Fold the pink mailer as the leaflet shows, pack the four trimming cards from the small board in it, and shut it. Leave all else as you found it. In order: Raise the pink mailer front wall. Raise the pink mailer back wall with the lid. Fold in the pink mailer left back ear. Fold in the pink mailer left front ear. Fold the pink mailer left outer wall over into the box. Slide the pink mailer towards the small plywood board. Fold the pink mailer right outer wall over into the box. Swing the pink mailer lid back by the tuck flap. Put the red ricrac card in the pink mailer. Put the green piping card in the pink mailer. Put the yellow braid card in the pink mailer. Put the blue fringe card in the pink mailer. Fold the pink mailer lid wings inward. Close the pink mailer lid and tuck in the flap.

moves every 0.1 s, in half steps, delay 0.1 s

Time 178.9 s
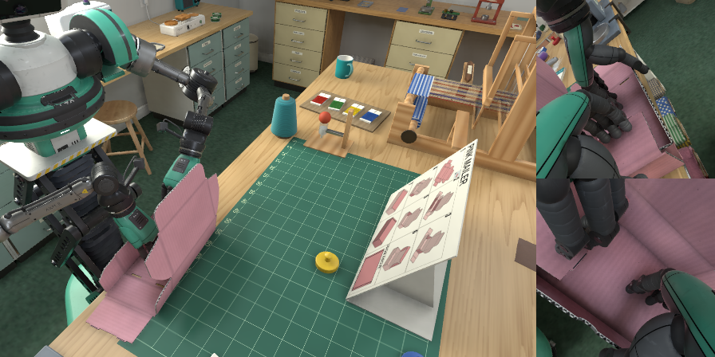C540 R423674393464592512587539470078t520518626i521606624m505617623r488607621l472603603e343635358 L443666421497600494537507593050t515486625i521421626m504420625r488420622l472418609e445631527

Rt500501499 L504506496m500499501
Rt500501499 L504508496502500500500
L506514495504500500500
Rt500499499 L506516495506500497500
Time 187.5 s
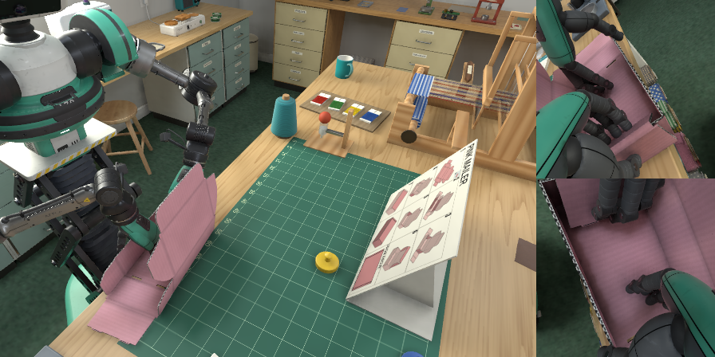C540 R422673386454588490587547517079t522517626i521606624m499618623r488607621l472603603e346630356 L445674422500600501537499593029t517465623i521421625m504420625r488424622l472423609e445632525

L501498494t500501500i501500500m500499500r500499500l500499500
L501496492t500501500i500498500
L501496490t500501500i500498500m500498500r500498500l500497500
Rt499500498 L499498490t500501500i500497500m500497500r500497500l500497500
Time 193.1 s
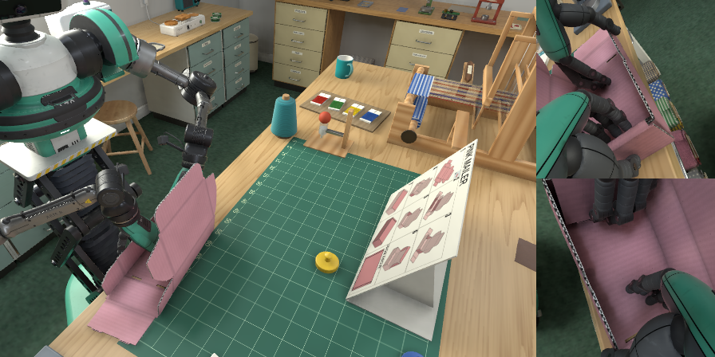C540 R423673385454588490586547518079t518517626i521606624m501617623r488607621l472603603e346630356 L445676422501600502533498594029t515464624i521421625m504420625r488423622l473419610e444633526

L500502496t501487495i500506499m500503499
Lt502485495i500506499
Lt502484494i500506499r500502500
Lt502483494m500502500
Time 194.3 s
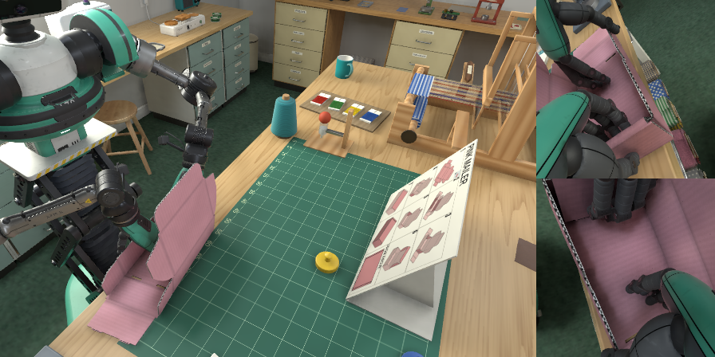C540 R423673385454588490586547518079t518517626i521606624m501616623r488607621l472603603e346630356 L445676423501600502533498594023t515461623i521424625m504423625r487425621l473419610e444633526

L500500498t503476489i499511498m500505499r500504499
Lt503475489i500512498
Li500513497
Lt504474488i500514498m500506499r501505499
Lt504473487i500515497
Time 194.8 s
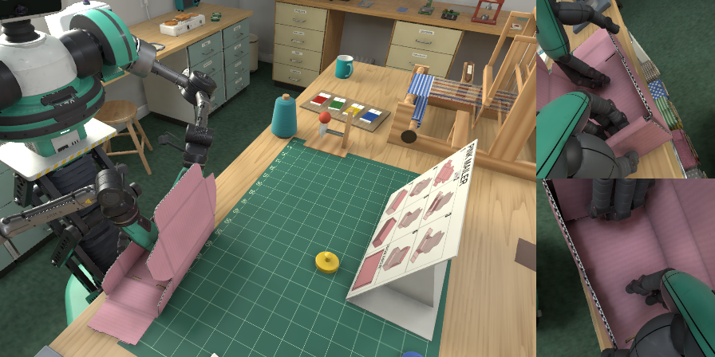C540 R423673385454588490586547518079t518517626i521606624m501616623r488607621l472603603e346630356 L445676423501600502533498594021t515460623i521425625m504424625r488425621l473419610e444633526

Lt504473486m500507498l500501500
hold
L500500496
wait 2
L500500498t505469483i499518496m500508498r500506499l500501500
Lt505467482i499519495m500509497
L500500500t505467481i499520495
L500500502t505466481l500501500
Lt506466480i500521494m501510497r500507499
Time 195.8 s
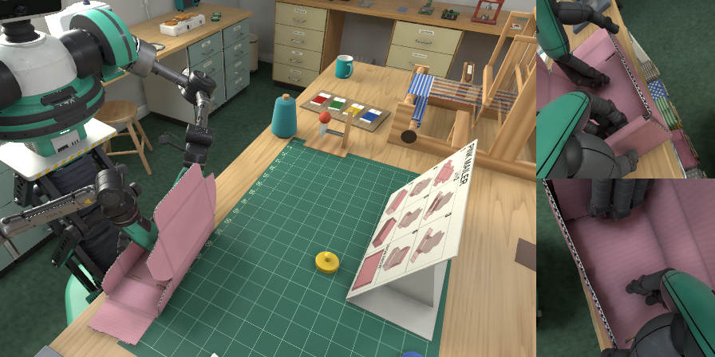C540 R422673385454588490586547518079t518517626i521606624m501616623r488607621l472603603e346630356 L445676424500600502533498594019t515459622i520425625m504424624r487425621l473421609e444633527

L502498502t506465479i500522494l500501500
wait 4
Lt505467480m500511497r501508498l500501500
hold
hold
L502498502496498502500
L502498502490498503500
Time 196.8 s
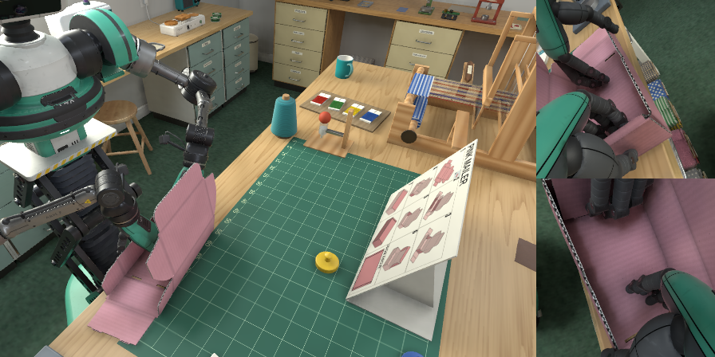C540 R422673385454588490587547518079t518517626i521606624m502616623r488607621l472603603e346630356 L445676424500600502533498594019t515458622i521425625m504424625r488425621l473423609e444633527

L502498502488498503500
L502496502488500503500
L502496502488500503500
L502496502486500503500
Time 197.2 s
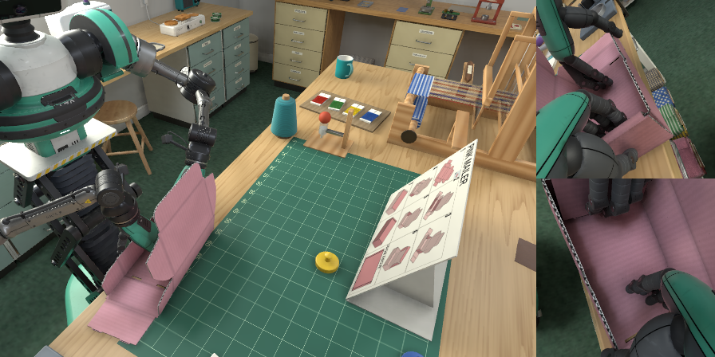C540 R423673385454588490586547518079t518517626i521606624m502616623r488607621l472603603e346630356 L445676424498600494533506594018t515457622i521425625m504424625r488425621l473423609e443633530

L502496502486498505500
L502496502488498505500
L502496502492498503500t505469482l500501500
hold
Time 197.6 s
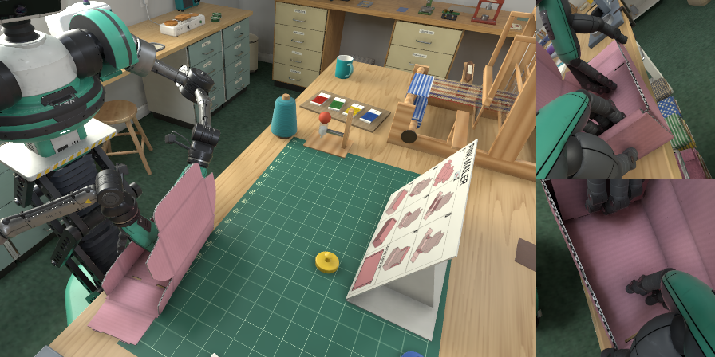C540 R422673385454588490586547518079t518517626i521606624m502616623r488607621l472603603e346630356 L445677424495599487532514594017t515457622i521425625m504424625r488425621l473423609e441634533

hold
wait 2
R492504499499500508500t500501500m501499501l500501500
R492490499496500504500t499500500m500500501
R492470497494504499500t500499500i500501500m500499500r500501500
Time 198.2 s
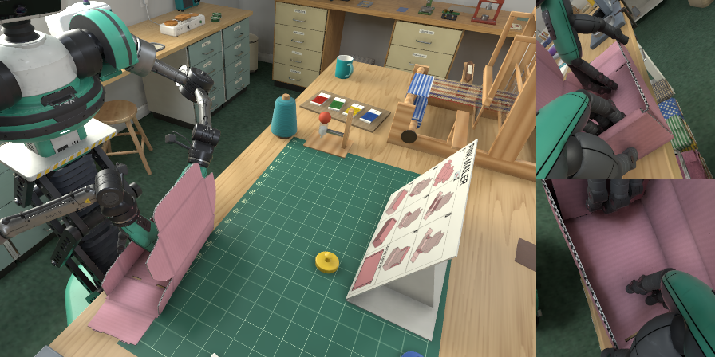C540 R422672385454588490586547517079t518517626i521606624m502617623r488607621l472604603e346630356 L446676424495599486532515593017t516456622i521425625m504424625r488425621l473423609e441634534

R495452494493508489500t500497500i500502500l500501499 L500500500
R497452490500516482500t499492499m501496501 Lt502470483i500524494r500506499l500501500
R495464488508520481500t498484498m501493501l500501500
R493478487514522481500t498477498i499500500m502493501r500499500l500499501
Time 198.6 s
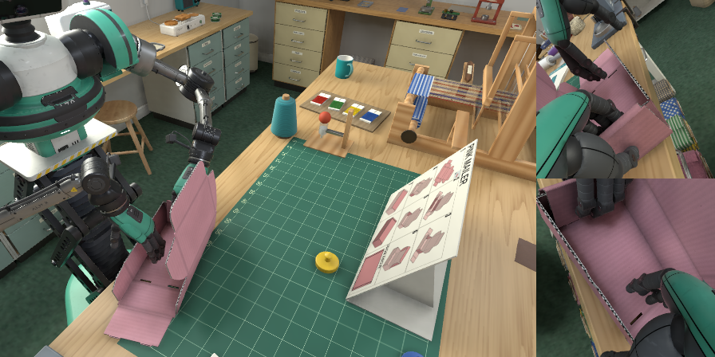C540 R421665384461592491591539510083t517512626i522607624m502614624r488608621l472604602e343628353 L446676424495599486532515594016t518456622i521424625m504425625r488428621l473424609e441633534

R491486487514522481500t498477498m501495501 Lt501471483r500504499l500501500
R491490487514524481500t499486498i500499501m501497501l500499500
R493492487514524481500l500501500
R493496485514522479500
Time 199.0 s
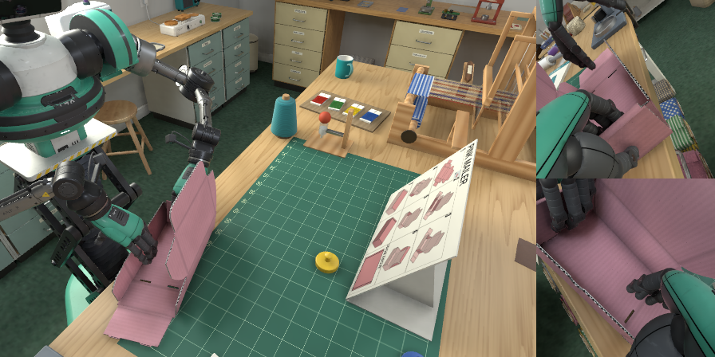C540 R420662382474596506597526498096t515487623i521607624m504607625r488607621l472603603e333628351 L446676424495599486532515594016t518456622i521424625m504425625r487428621l473425609e441633534

R492500483514522479500 Lt500471483l499501500
R492502479512524479500
R492504475510524479500
R491506473510524477500
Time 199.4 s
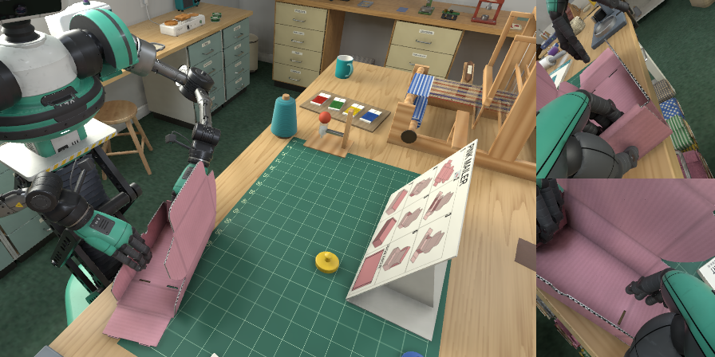C540 R420662378491598517598512484096t515487623i521605625m504607626r488607621l472605602e321626351 L446676424495599486532515594016t517456622i521424625m504425625r487428621l472426609e441633534

R491508473510524477500 Lt500472484i500524493m501510496r501505499
R492508477508520481500
R494508480505514488500e468478497
R497506490503508494500
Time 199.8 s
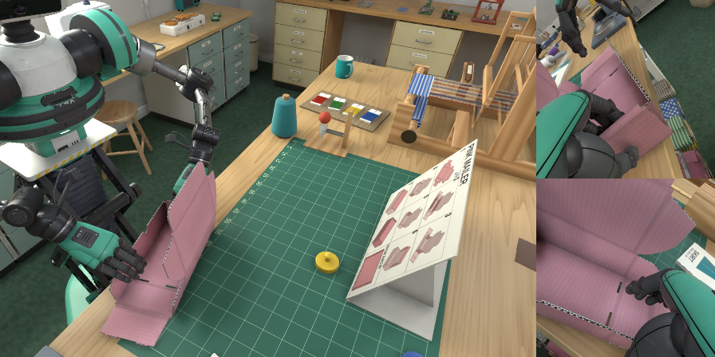C540 R419663373508597523595499469096t515487623i521605625m504607626r488607621l472605602e309622351 L446676424495599486532515594016t517456622i521424625m505425624r488427621l472426609e441633534

R500502496
Lt499472484m500510497r500506499
hold
hold
Rt509481491i501510496m500517495r498516494l496508494
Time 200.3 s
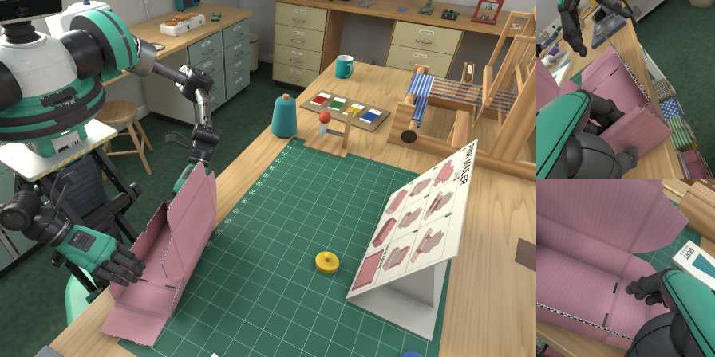C540 R419664372510597524594498467096t515487623i521605625m504607626r488607621l472605602e307620351 L446676424495599486532515594016t517456622i521424625m505425624r488427621l472426609e441634534

Ri502508497m500519494r497518492l495508494
Ri503508496m500519493r497518491l495509493
Ri502507496m500518490r497517489l497508494
Rt501498499i501508496m500516491r498516488 Lt498472485r501505499
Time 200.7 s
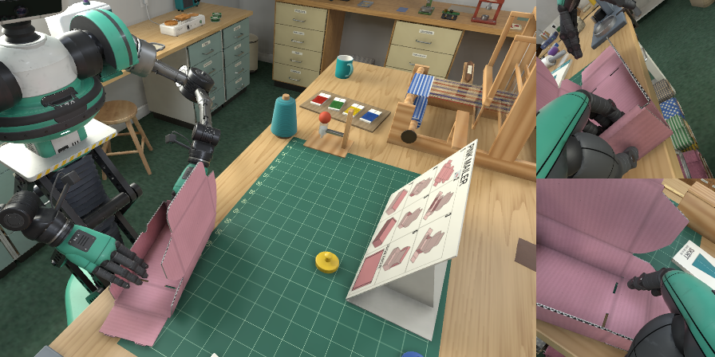C540 R418664372510597524594498467096t524470615i523612622m504625620r485624614l467613596e307620351 L446676424495599486532515594016t517456622i521424625m504425624r488427621l472426609e441634534

Rm500513492r498514488
Ri501508496m500508495r499510491
Ri501507495m500506496 Lt499471484r500507498
Ri501507495m500505496
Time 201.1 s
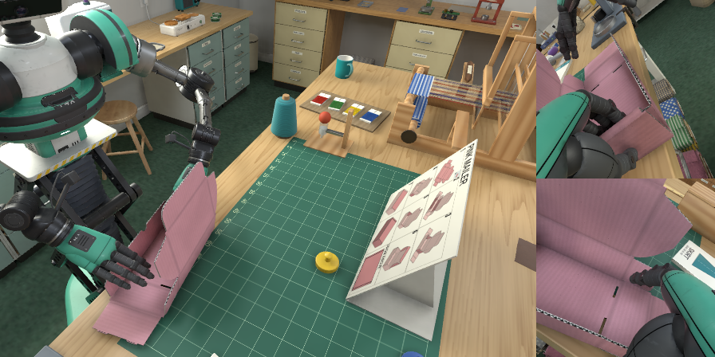C540 R418664372510597524594498467096t525468614i524620618m504643610r483643599l465618592e307620351 L446676424495599486532515594017t515457622i521425625m504425624r488427622l472426609e441634534

Ri501507495m500505497
Ri501507495m500504497r500501499
Ri500507495m501504497
Ri500507495m501504497
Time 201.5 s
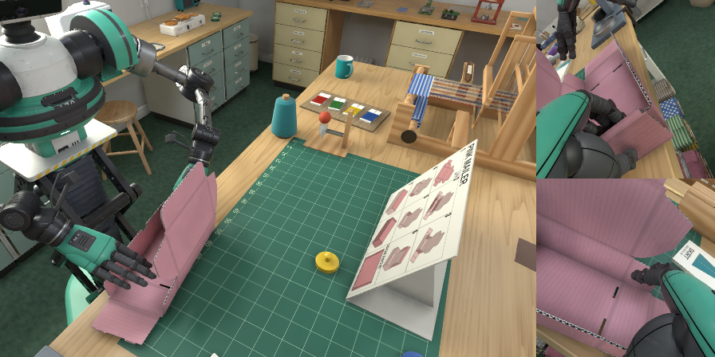C540 R418664372510597524594498467096t525468614i525624615m504650605r482645597l465618592e307620351 L446676424495599486532515594017t515457622i521425625m504425624r488427621l472426609e441634534

Ri496486508
Ri497483510m500501499
Ri498483510
Ri499488505m500502498
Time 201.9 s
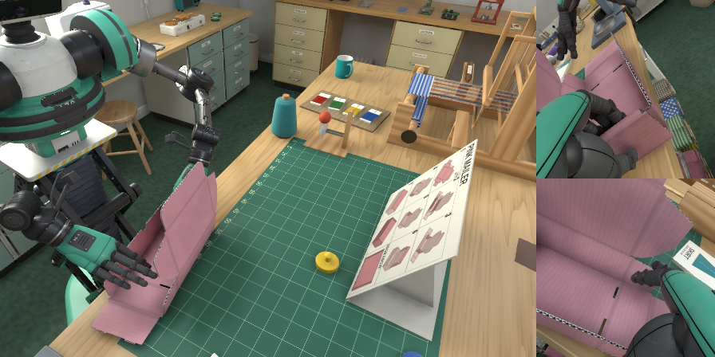C540 R418664372510597524594498467096t525468614i522617619m505654602r482646597l465618592e307620351 L446676424495599486532515594017t515457622i521425625m504425624r488427621l472426609e441634534

Ri500492503m500504495
Ri500492502
Ri500494501m500502497 Lt501471484i499522494r501508498
Ri499494501
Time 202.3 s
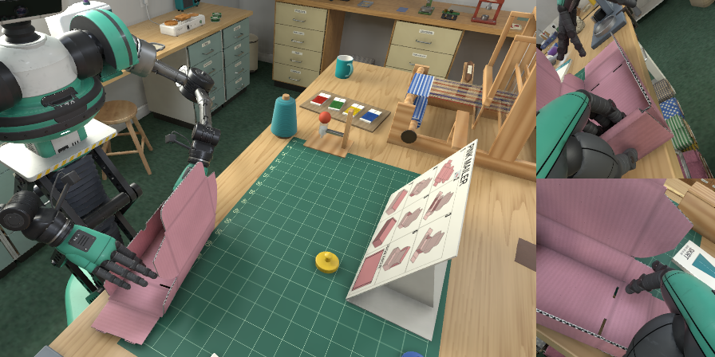C540 R418664372510597524594498467096t525468614i522604625m505655601r482646597l465618592e307620351 L446676424495599486532515594017t515457622i521425625m504425624r488427621l472426609e441634534

Ri499493501
Ri500493501
Ri500495500m500503496
Ri500496500
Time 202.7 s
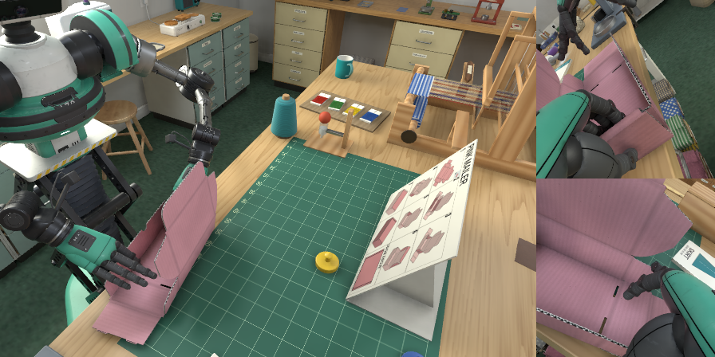C540 R418664372510597524594498467096t525468614i521595626m505653603r482646597l465618592e307620351 L446676424495599486532515594017t515457622i521425625m504425624r488427621l472426609e441634534

hold
hold
R504502500
R508504497498500498500
R514508495498500496500
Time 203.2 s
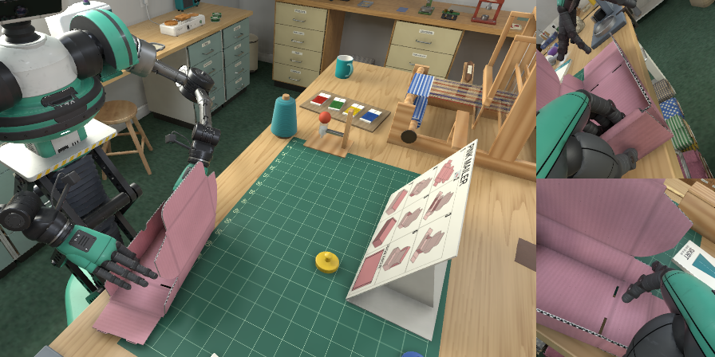C540 R419664372510597524594498467096t525468614i521591626m505654602r482646597l465618592e307620351 L446676424495599486532515594017t515457622i521425625m504425624r488427621l472426609e441634534

R516510495
R518512494500500496500
R519510492499500494500
R519510492
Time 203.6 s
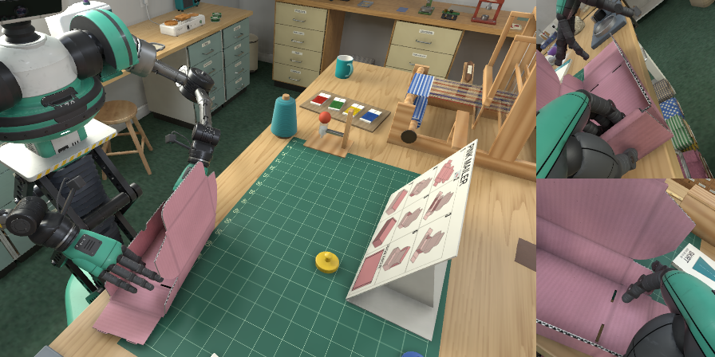C540 R422666371513597523594495467096t525468614i521591626m505654602r482646596l465618592e309623351 L446676424495599486532515594017t515457622i521425625m504425624r488427621l472426609e441634534

R519508492498500496500
R519508492498502496500
R517508492498504496500
R517508492
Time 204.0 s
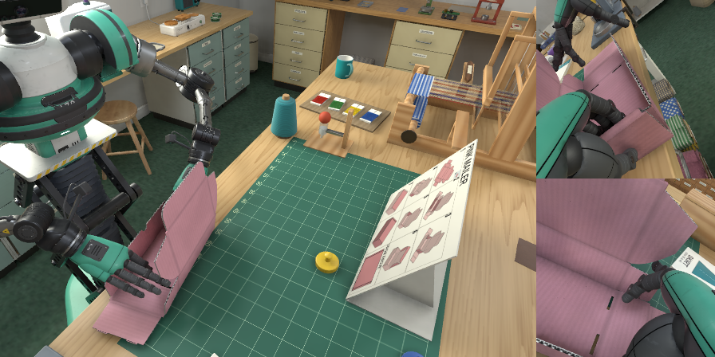C540 R426668369515596522594492467096t525468614i521591626m505654602r482646596l465618592e311626352 L446676424495599486532515594017t515457622i521425625m504425624r488427621l472426609e441634534

R520508494500504498500
R520508494500504502500
R518510496503502506500
R512510499503500510500
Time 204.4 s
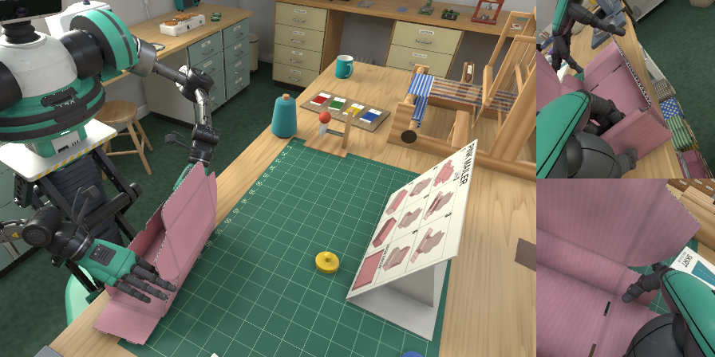C540 R430670368516596521593493464096t525468614i521591626m505654602r482646596l465618592e315629353 L446676424495599486532515594017t515457622i521425625m504425624r488427621l472426609e441634534

R506510499503500510500
R502506500503500508500
R502504498503500506500
hold
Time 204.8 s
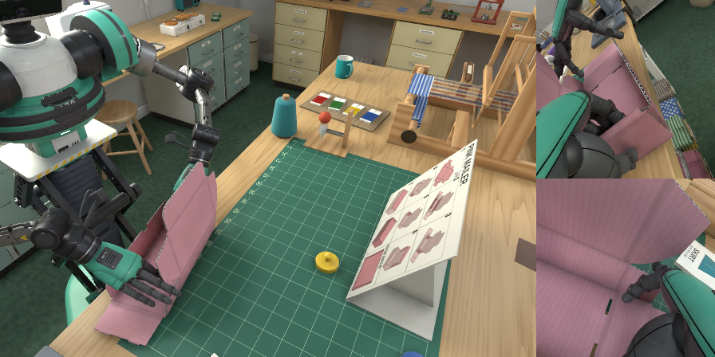C540 R431672368510597524594499465096t525468614i521591626m505654602r482646596l465618592e319630353 L446676424495599486532515594017t515457622i521425625m504425624r488427621l472426609e441634534

hold
hold
Rm500498502
Rm499493508
hold
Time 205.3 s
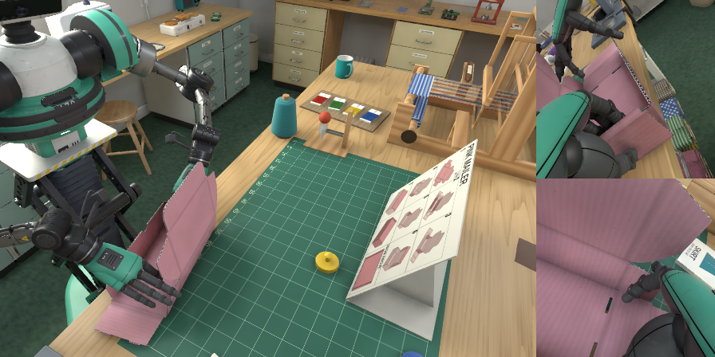C540 R431672368509597524593500465096t525468614i521591626m505652604r482646596l465618592e320631353 L446676424495599486532515594017t515457622i521425625m504425624r488427621l472426609e441634534

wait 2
Rm500502498
Rm501504495
Rm501505495 Lt502471484
Rm501500500
Rm500498502
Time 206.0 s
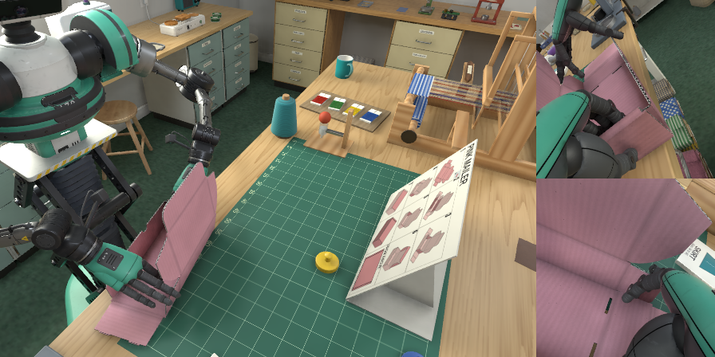C540 R431672368509597524593500465096t525468614i521591626m504650606r482646596l465618592e320631353 L446676424495599486532515594017t515457622i521425625m504425624r488427621l472426609e441634534

Rm499494506
Rm499495505
Rm500495505
Rm500496503
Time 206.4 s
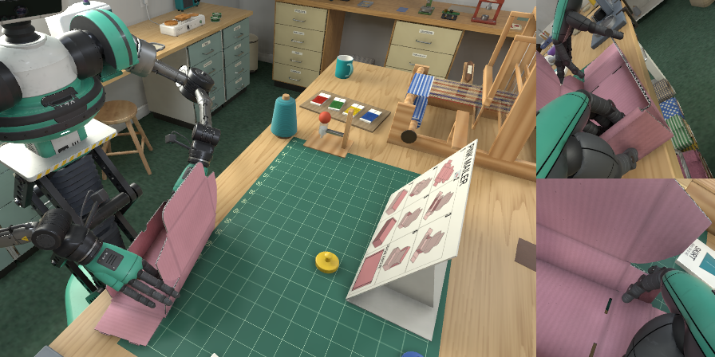C540 R431672368509597524593500464096t525468614i521591626m504647610r482646596l465618592e320631353 L446676424495599486532515594017t516457622i521425625m504426624r488427621l472426609e441634534

Rm500497502
Lt501480491i500514497m500502499r500499500l500497500
Lt500499500i500483500m500486500r500484500l503496500
Lt500499500i499481500m501486500r501482501
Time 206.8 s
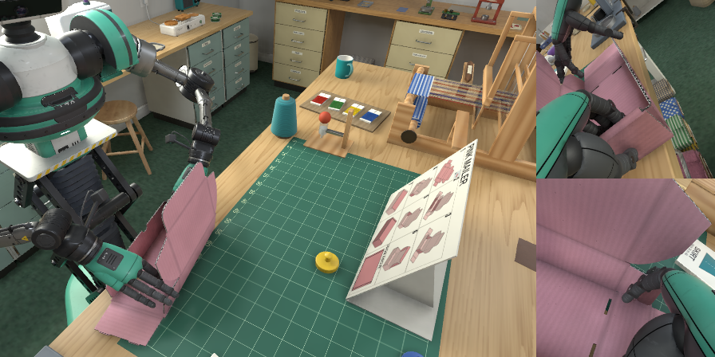C540 R431672368509597524593500464096t525468614i521591626m504644611r482646596l465618592e320631353 L446676424495599486532515594017t516457623i521425625m504425624r488427621l472425609e441634534

Lt500501500i498481499m501485500r502481500l502497500
Rt500499499m500498501 Li499488498m501485499r501492499l500497501
Li500502499m500488498r499501499
Rt499499499 Li501508501m500501500r499505500
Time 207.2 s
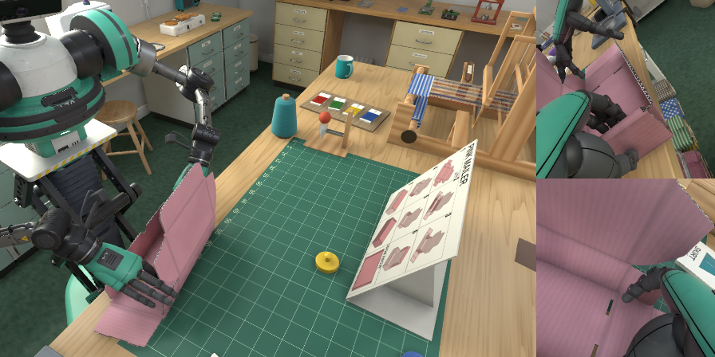C540 R431672368509597524593500465096t524468614i521591626m504644612r482646596l465618592e320631353 L446676424495599485532515594038t516458623i519403624m505406624r489406622l475419610e441634534

Rt500500501m500498501 Lm499509501r499505500l500497500
hold
Rt497500500 Li501508500m500506500l498493499
Rt494495496m500498501 Li501511500l498492498
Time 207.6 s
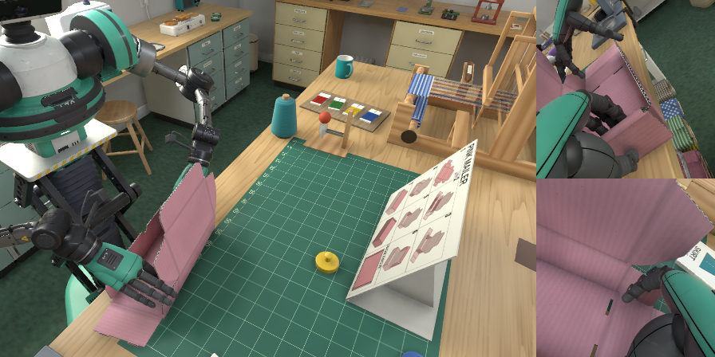C540 R431672368509597524594500465096t525473617i521591626m504642612r482646596l465618592e320631353 L446676424495599485532515594035t516459623i520409625m505409624r488411621l475416610e441634534

Rt493495496 Li501511500l498493498
Rt491498498m500497502 Li501510499
Rt497499499 Li500505499
Li499499499
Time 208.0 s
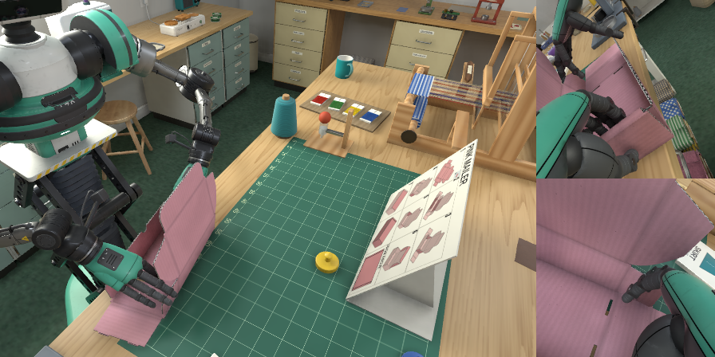C540 R431672368509597524594500465096t517468613i521591626m504641613r482646596l465618592e320631353 L446676424495599486532515594029t516459623i521418625m505412624r488412621l472407608e441634534

Rt500501501m500498501
Rt500501502 L498498500
Rt500502502
Rt496501500 Li500495501
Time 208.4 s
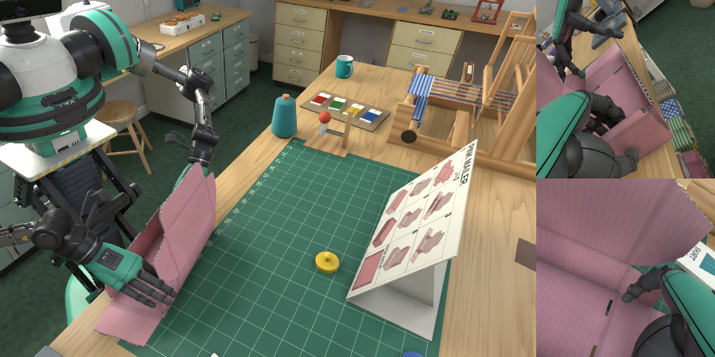C540 R431672368509597524594500465096t516469614i521591626m504640613r482646596l465618592e320631353 L446676424495599486532515594030t516459623i521416624m505412624r488412621l472407608e441634534

Rt492498497 Li500496501
Rt494499498 Li500497501
Rt502499499 Li500498501
Rt508498500 Li500500501m499500500
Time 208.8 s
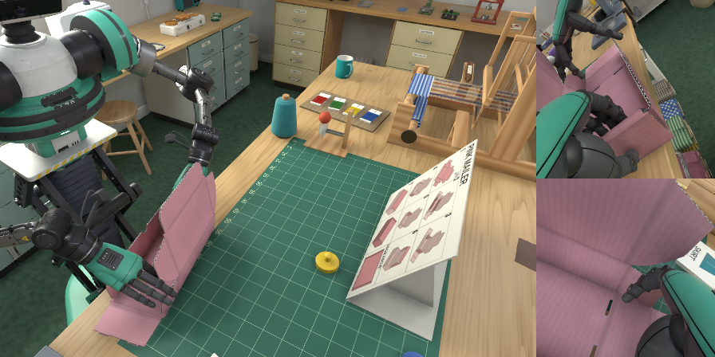C540 R431672368509597524593500465096t510470614i521591626m504639613r482646596l465618592e320631353 L446676424495599485532515594033t515459623i520411625m505412624r488412621l472407608e441634534

Rt508498499m500487507 Li500503500
Rt503498499m500483510 Li500503500
Rt498499498m500485508 Li500504499m499500501
Rt500499499 Lm500500501
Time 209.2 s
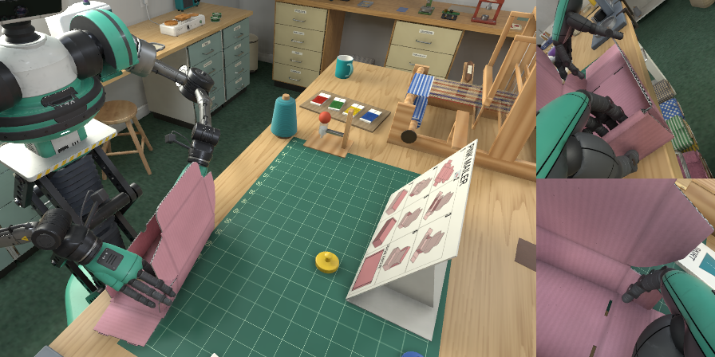C540 R431672368509597524593500465096t518468613i521591626m504630619r482646596l465618592e320631353 L446676424495599486532515594033t515459623i520411626m504411624r488412621l472407608e441634534

Rt501500500 Li500503498m501500500
Rt505500501 Li500504498
Rt502501502
Rt500503502
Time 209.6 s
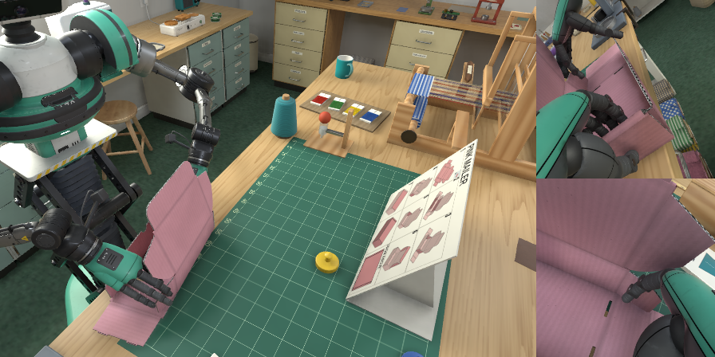C540 R431672368509597524593500464096t518467612i521591626m504625621r482646596l465618592e320631353 L446676424495599486532515594033t515460623i521413624m505411624r488412621l472407608e441634534

Rt494504502
Rt492503500
Rt497501500
Rt502498499
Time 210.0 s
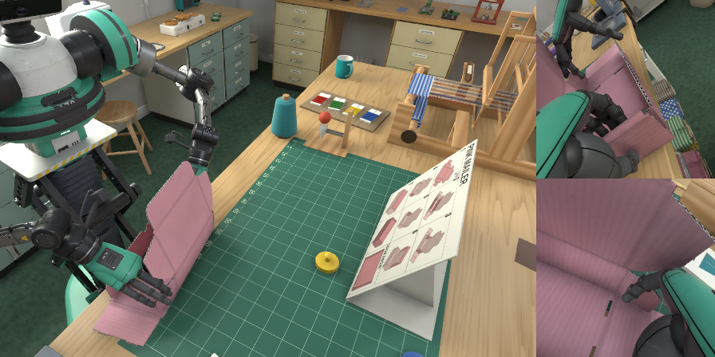C540 R431672368509597524593500464096t516470614i521591626m504625621r482646596l465618592e320631353 L445676424495599486532515594032t515460623i521414623m505411624r488412621l472407608e441634534

Rt506498499
Li500505502m499503501r499502500l500502501
Rt484502499 Li501508502m499512501r499514501l496504501
Rt484501499 Li501508502m498509503r497510503l495510503
